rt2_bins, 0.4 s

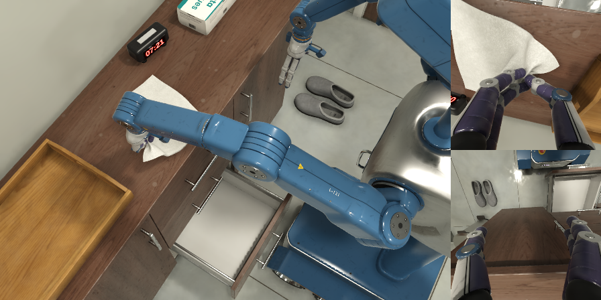R 503 -209 802, 0 -1 -100, 1 100 -1, 126, tips 0 -75 146, 12 74 147, -12 74 147. L 719 286 882, 17 -13 -98, -8 99 -15, 0, tips 0 6 146, 12 -8 147, -12 1 144. Camera 213 629 1955, 25 -36 -90, -85 -53 -2

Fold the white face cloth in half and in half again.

0 128 128 128 128 128 128 0 128 128 128 128 128 128 128 128 128 125 112 137 128 128 128 255 128 128 128 128 128 128 128 128 128
